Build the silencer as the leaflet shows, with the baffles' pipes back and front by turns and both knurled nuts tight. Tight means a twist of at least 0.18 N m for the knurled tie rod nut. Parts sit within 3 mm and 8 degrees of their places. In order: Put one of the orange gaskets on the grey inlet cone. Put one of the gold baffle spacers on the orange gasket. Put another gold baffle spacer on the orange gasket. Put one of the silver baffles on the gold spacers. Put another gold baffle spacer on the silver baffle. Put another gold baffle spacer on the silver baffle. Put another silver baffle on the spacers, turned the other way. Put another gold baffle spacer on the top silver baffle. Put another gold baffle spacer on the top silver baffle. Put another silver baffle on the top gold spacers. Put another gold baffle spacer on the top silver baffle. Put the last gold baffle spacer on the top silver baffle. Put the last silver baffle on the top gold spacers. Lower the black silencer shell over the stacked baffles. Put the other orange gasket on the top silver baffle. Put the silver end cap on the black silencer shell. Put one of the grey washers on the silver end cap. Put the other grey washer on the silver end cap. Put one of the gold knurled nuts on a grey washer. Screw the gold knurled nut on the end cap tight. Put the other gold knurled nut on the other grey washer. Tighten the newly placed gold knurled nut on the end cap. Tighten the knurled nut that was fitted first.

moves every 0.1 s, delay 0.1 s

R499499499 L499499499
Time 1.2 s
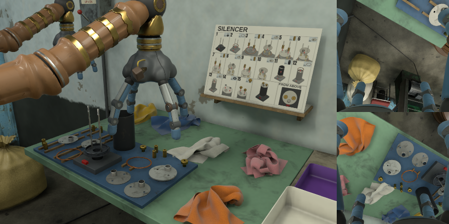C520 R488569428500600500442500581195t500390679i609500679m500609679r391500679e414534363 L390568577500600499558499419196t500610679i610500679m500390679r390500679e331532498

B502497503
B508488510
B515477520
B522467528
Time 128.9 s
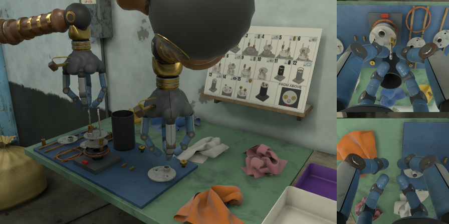C520 R499593431500600500487500599030t500475679i524500679m499525679r475500679e507500330 L429575489500600500401500486026t500522679i523500678m500477679r477500679e328518515

L462518519e463489509
L459526521e457498500
L460526521
L460527520
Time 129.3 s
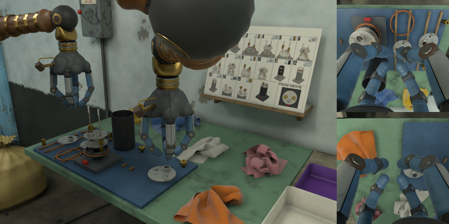C520 R498593432500600500487500599030t500475679i524500679m499525679r475500679e507500330 L414580496500600500401500486026t500522679i523500678m500477679r477500679e312513519

L460527520
L460527520e461501488
L461527519e463502486
L463526519500500500500
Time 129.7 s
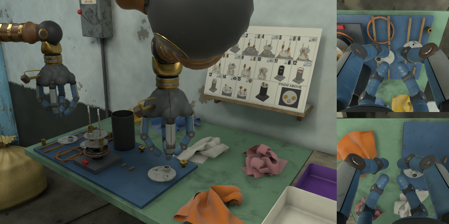C520 R498593431500600500487500599030t500475679i524500679m499525679r475500679e506500330 L397592505499600500401499487026t500522679i523500678m500477679r477500679e293513515

L463525520
L462526520
L463527518
L472526514
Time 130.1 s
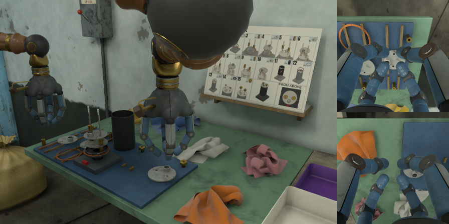C520 R498593432500600500487500599030t500475679i524500679m499525679r475500679e507500330 L381604514499600500401499487026t500522679i523500678m500477679r477500679e279512510

L482524508
L491514503
L498504500
hold
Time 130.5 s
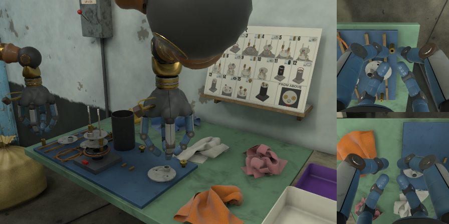C520 R498593432501600500487500599030t500475679i524500679m499525679r475500679e507500330 L372614518500600499401499487026t500522679i523500678m500477679r477500679e273512507

hold
hold
hold
L500512499
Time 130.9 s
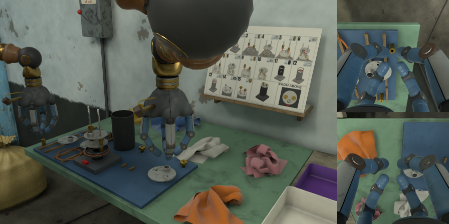C520 R498593432500600500487500599030t500475679i524500679m499525679r475500679e507500330 L372614518499600500401499487026t500522679i523500678m500477679r477500679e273512507

L501525498
L501527497
L500520498
L500510499
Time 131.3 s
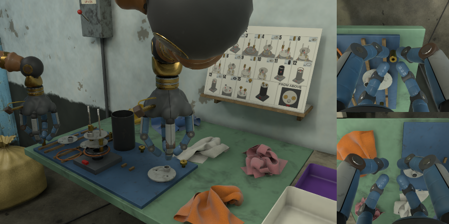C520 R498593432500600500487500599030t500475679i524500679m499525679r475500679e507500330 L373623517499600499401499487026t500522679i523500678m500477679r477500679e276515505

hold
hold
hold
hold
Lt500495500i496500500m500504500r505500500
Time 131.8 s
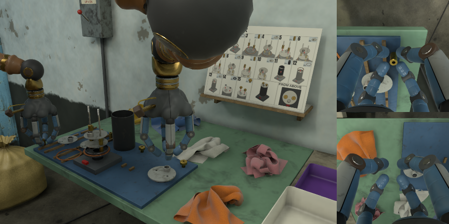C520 R498593432500600500487500599030t500475679i524500679m499525679r475500679e507500330 L373625517499600500401499487026t500522679i523500678m500477679r477500679e277516505

hold
Lt500495500i496500500m500505500r505500500
Lt500495500i496500500m500505500r505500500
Lt500495500i496500500m500505500r505500500
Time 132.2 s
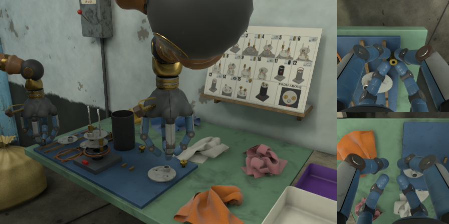C520 R498593432500600500487500599030t500475679i524500679m499525679r475500679e507500330 L373625518499600500401499487017t500517679i520500679m500481679r482500679e277516505

Lt500495500i495500500m500505500r505500500
L500493499t500500499i495500500m500500499r501500499
L500482500i495500500
L501469500t500495498i497500498m499506497r506500497
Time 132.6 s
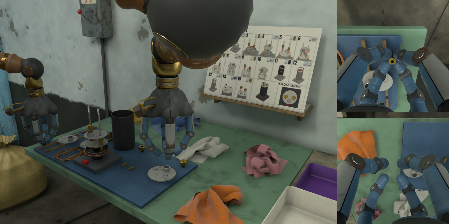C520 R498593432500600500487500599030t500475679i524500679m499525679r475500679e507500330 L373623517499600500401499487013t500515679i516500680m501483679r484500680e276516505

L503458499t500492497i493500495m499511496r511500495
L507453495r512500495
L513452491t500493496i492500495m500511495r512500494
L522455485
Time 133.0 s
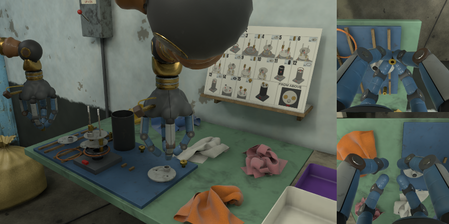C520 R498593432500600500487500599030t500475679i524500679m499525679r475500679e507500330 L375605516500600500401500486010t500513679i515500678m500484680r485500680e274511508

L530461482
L536468479m499511494
L541474476
L542477475
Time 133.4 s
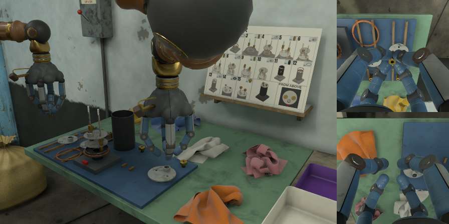C520 R498593432501600500487500599030t500475679i524500679m499525679r475500679e507500330 L389589509499600500401499486010t500513679i515500678m501484679r485500679e283511513

L541478475e547506510
L540478475
L541477476
L542477476
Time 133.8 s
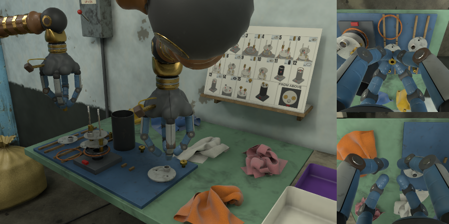C520 R499593432500600500487500599030t500475679i524500679m499525679r475500679e507500330 L408579498499600500401499486010t500513679i515501678m501484679r485500679e303514517

L542478476
L541479476e553488510
L541478476e554477515
L539481478e550482508
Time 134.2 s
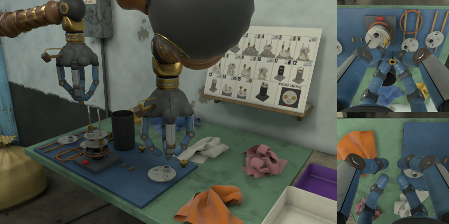C520 R499593431500600500487500599030t500475679i524500679m499525679r475500679e507500330 L427569488498600500401498486010t500513679i515501678m501484679r485500679e326513520

L536488478e544493497
L526500483e531500493
L512512491e512504494
L501515498t500493497i492498496m498511495r511501494
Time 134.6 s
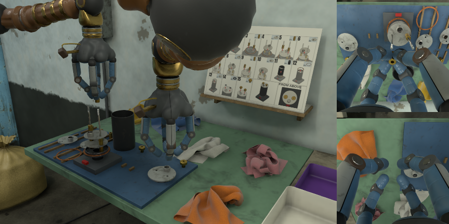C520 R499593431500600500487500599030t500475679i524500679m499525679r475500679e507500330 L441567480498600500401498487010t500513679i515501678m501484679r485500679e345508520

L497508501
hold
hold
hold
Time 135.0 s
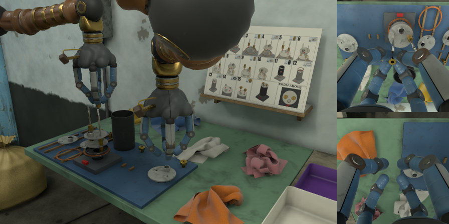C520 R498593432501600500487500599030t500475679i524500679m499525679r475500679e507500330 L441570480499600500401499486010t500513679i515500678m500484680r485500680e345510519

L498501499
L496502500
L496504500
L497505500
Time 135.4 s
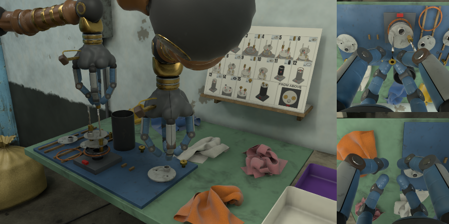C520 R499593431500600500487500599030t500475679i524500679m499525679r475500679e507500330 L441571480499600500401499486010t500513679i515500678m500484680r485500680e344510519

L498505500
L498504500
L498502500
Li492500495m498511493
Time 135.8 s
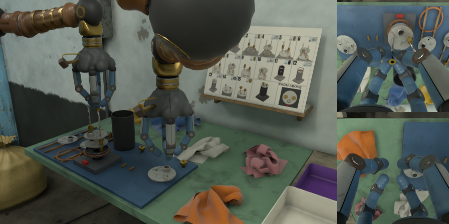C520 R499593431500600500487500599030t500475679i524500679m499525679r475500679e507500330 L440573480499600500401499487010t500513679i515500678m500484680r485500680e343511518

hold
hold
hold
L499509500t500492495i491500495m499513493r513500493
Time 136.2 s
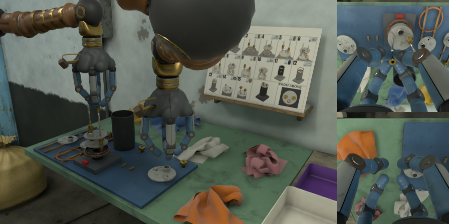C520 R499593431500600500487500599030t500475679i524500679m499525679r475500679e507500330 L440573480499600500401499487010t500513679i515500678m500484679r485500680e343511518

L499519500t500489494i486500493m499518491r518500490
L499526500t500488493i486500492m499518490r518500489
L499529500e499507494
L498532500e499507494
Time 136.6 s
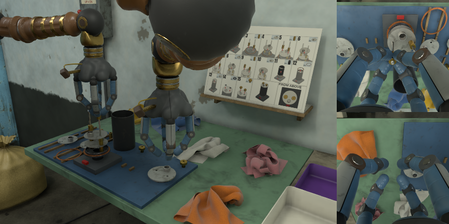C520 R499593431500600500487500599030t500475679i524500679m499525679r475500679e507500330 L440583480499600500401499487009t500513679i515501678m500485679r486500679e343514516

L498531500e498508493
L498524500e499507494
L498516500
L498507500
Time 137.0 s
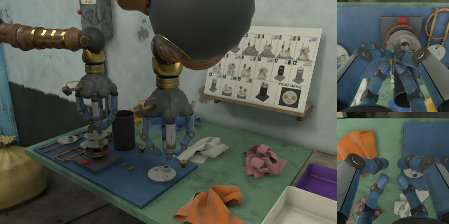C520 R499593432500600500487500599030t500475679i524500679m499525679r475500679e507500330 L440595480499600500401499487009t500513679i515501678m500485679r486500679e342517514

hold
L499499500
hold
hold
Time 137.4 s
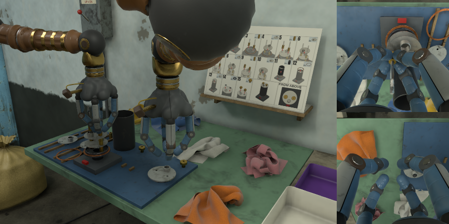C520 R499593431500600500487500599030t500475679i524500679m499525679r475500679e507500330 L440596480499600500401499487009t500513679i515501678m500485679r486500679e341518513

hold
Lt500494497i492499496m499509495r509500495
Lt500499500i499500500m500501500r501500500
Lt500501500i501500500m500499500r499500500
Lt500502500i502500500m500499500r499500500
Lt500502499i502500499m500498499r498500499
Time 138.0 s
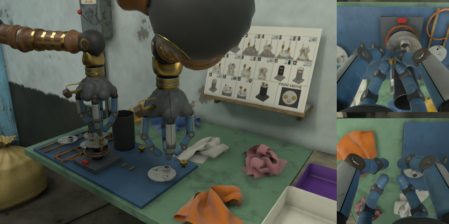C520 R499593431500600500487500599030t500475679i524500679m499525679r475500679e507500330 L440596480499600500401499487012t500515680i516501679m501483680r484500680e341518513

Lt500502499i502500499m500497499r497500499
Lt500507499i507500499m500493499r493500499
Li507500500m499495500r494500500
Lt500505500i504499501
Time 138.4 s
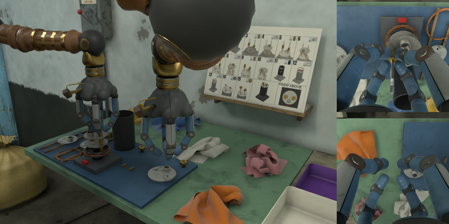C520 R499593432500600500487500599030t500475679i524500679m499525679r475500679e507500330 L440596480499600500401499486018t500518679i519501678m501480678r481500679e341518513

hold
L498491499
L498476500
L498461500
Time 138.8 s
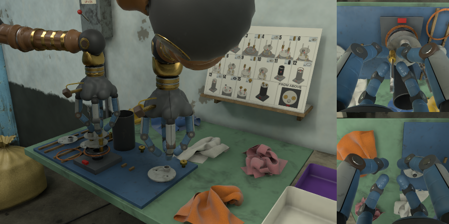C520 R499593431500600500487500599030t500475679i524500679m499525679r475500679e507500330 L440595480499600500401499487026t500523679i523500679m500477679r477500679e341518513

L498452499e506484512
L495454505500505500500
L491463517500514501500
L486478530500519501500
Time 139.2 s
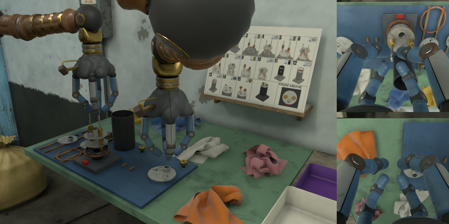C520 R499593431500600500487500599030t500475679i524500679m499525679r475500679e507500330 L440576481500600500401500489026t500523679i523500679m500477679r477500679e342511518

L482495542500520500500
L479506548499521500500e472480519
L478509549499521501500e473479518
L480516545500522500500e477483513
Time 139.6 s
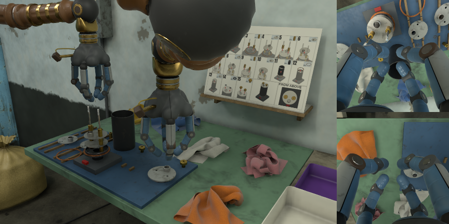C520 R498593432500600500487500599030t500475679i524500679m499525679r475500679e507500330 L433572497500600500402500520026t500523679i523500679m500477679r477500679e332502527

L483527537500524500500
L488535527500524500500
L493537516501520500500
L497528506501513500500
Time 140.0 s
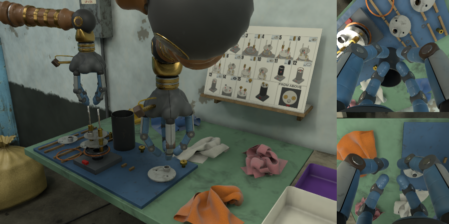C520 R498593432500600500487500599030t500475679i524500679m499525679r475500679e507500330 L426583514499600499415500552026t500523679i523500679m500477679r477500679e324498531

L498512501
L499501500501501499500
L499499499
hold
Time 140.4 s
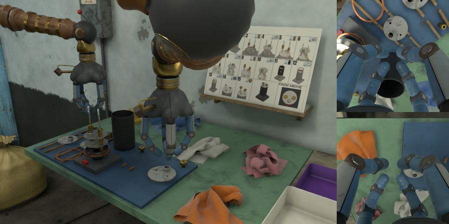C520 R499593432500600500487500599030t500475679i524500679m499525679r475500679e507500330 L425591516499600500422499562026t500523679i523500679m500477679r477500679e324499530

L498506500500500500500t500502500i502500500m500498500r498500500
L499518500
L499530500
L499539499e508514490
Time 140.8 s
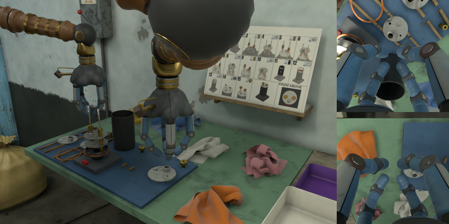C520 R498593431500600500487500599030t500475679i524500679m499525679r475500679e507500330 L425595516499600501422499562029t500524679i524500679m500476679r476500679e324500529

L499539500e509513490
L499532499e507512491
L499520499
L498508499
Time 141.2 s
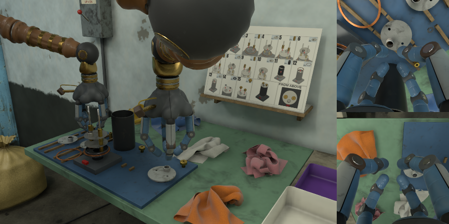C520 R499593432500600500487500599030t500475679i524500679m499525679r475500679e506500330 L425609516499600500422499562030t500525679i525500679m500475679r475500679e327506525

hold
hold
hold
L497509496500503500500
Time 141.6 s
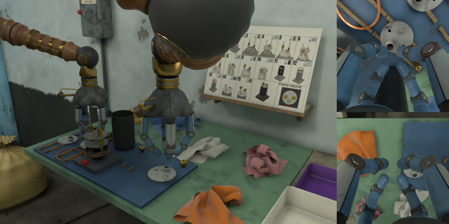C520 R499593431500600500487500599030t500475679i524500679m499525679r475500679e507500330 L425613516499600500422499562030t500525679i525500679m500475679r475500679e327507524

L495518493500506500500
L495520494
L496517498500502499500
L498516499
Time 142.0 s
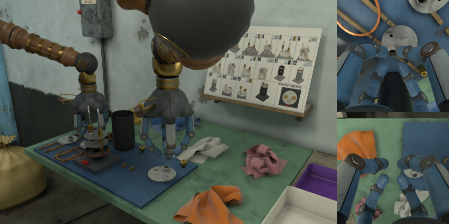C520 R499593432500600500487500599030t500475679i524500679m499525679r475500679e506500330 L424618514499600501425499566030t500525679i525500679m500475679r475500679e328509522

L498514500500500500500
L499508500
hold
hold
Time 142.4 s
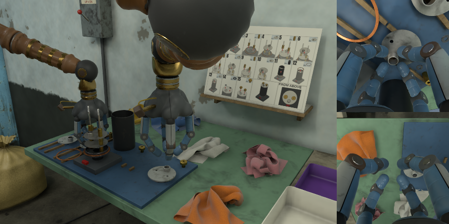C520 R499593431500600500487500599030t500475679i524500679m499525679r475500679e507500330 L424625514499600500426499567030t500525679i525500679m500475679r475500679e329512520

hold
Lt500497500i497500500m500502500r503500500
Lt500495500i495500500m500505500r505500500
Lt500495500r505500500
Lt500495500i495500500m500505500r505500500
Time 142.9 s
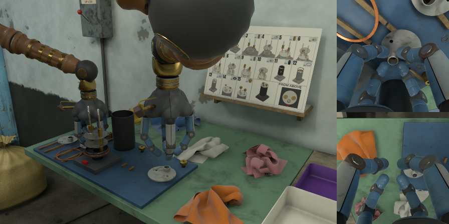C520 R499593431500600500487500599030t500475679i524500679m499525679r475500679e507500330 L424625514499600500426499567024t500521679i522500679m500478679r478500679e329512520

Lt500495500i495500500m500505500r506500500
Lt500499500i495500500m500505500r506500500
Lt500496498i495500497m500505497r506500497
Lt500489493i484500490m500516490r516500490
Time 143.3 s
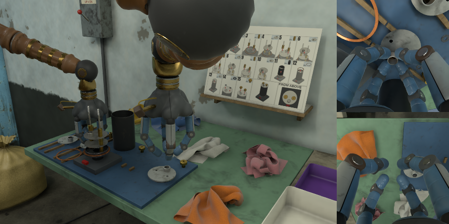C520 R499593431500600500487500599030t500475679i524500679m499525679r475500679e507500330 L424625514499600500426499567018t500519680i519500680m500481680r482500680e329512520

Lt500481489i474500483m500525483r526500482
Lt500480488i471500481m500527482r528500481
hold
L499497499
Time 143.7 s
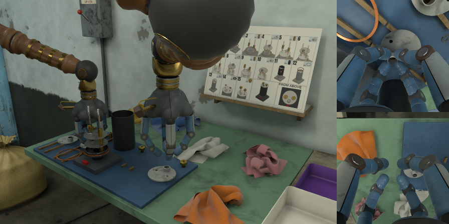C520 R499593432500600500487500599030t500475679i524500679m499525679r475500679e507500330 L424625514499600500426499567015t500517678i518500678m500483678r483500678e329512520

L499488499
L499477500500498500500
L498466501500490500500e494490509
L498458500500481500500e491491508
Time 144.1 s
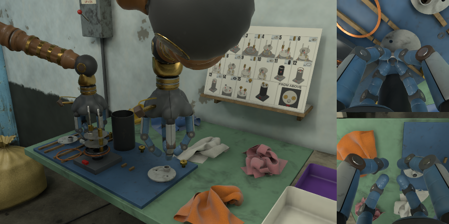C520 R499593431500600500487500599030t500475679i524500679m499525679r475500679e507500330 L424618514499600500423499564015t500517678i518500678m500483678r483500678e327510522

L499452499500473500500
L499449499500469500500
L499447499500468500500
L499446498499467501500e497499501
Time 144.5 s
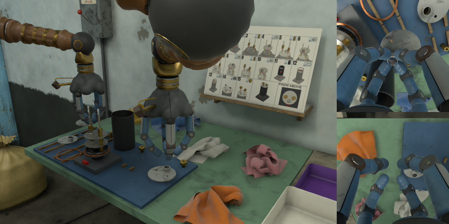C520 R499593431500600500487500599030t500475679i524500679m499525679r475500679e507500330 L424597514500600501404500529015t500517678i518500678m500483678r483500678e322508524

L502447494499464501500e504501499
L506450488500462501500e511506495
L512459475500459501500e520513489
L518470465499458500500e529519483
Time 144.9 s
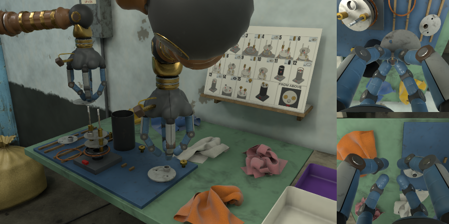C520 R498593432500600500487500599030t500475679i524500679m499525679r475500679e507500330 L426575510500600500403500474015t500517678i518500678m500483678r483501678e321510523

L523484457500462500500e534522478
L523495455500467501500e536520476
L519505462500475500500e529511485
L514510475500483500500e519501496
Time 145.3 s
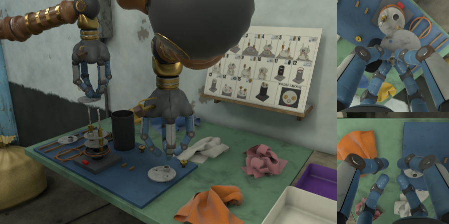C520 R499593431500600500487500599030t500475679i524500679m499525679r475500679e507500330 L436569492499600499431499428015t500517678i518500678m500483678r483501678e334518514

L506507489500492500500e510497501
L500502497e503498501
Le500499501
L498499499499500499500i472501481m502526483r527499482
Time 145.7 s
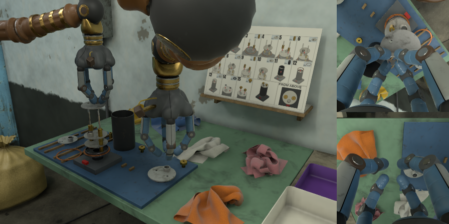C520 R499593432500600500487500599030t500475679i524500679m499525679r475500679e507500330 L439572488499600500439499421015t500517678i518500678m500483678r483501678e339518513

hold
hold
L498501500500502500500
L498503501500504500500
